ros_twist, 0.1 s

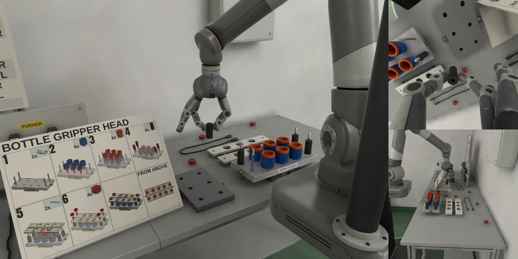R 498 100 187, 6 1 -100, 57 82 4, 18, tips 0 -22 175, 30 99 175, 0 19 178, -30 95 176. Base. Camera -268 625 524, 80 -48 -36, -53 -85 -4

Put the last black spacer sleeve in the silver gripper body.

twist: {linear: {x: -0.176, y: -0.111, z: 0.047}, angular: {x: -0.04, y: 0.07, z: -0.51}}
gripper: {position: 0.004}
thumb: {thumb_x: 0.000, thumb_y: 0.000, thumb_z: 0.000}
index: {index_x: 0.000, index_y: 0.000, index_z: 0.000}
middle: {middle_x: 0.000, middle_y: 0.000, middle_z: 0.000}
ring: {ring_x: 0.000, ring_y: 0.000, ring_z: 0.000}
cmd_vel: {linear: {x: 0.000, y: 0.000}, angular: {z: 0.00}}
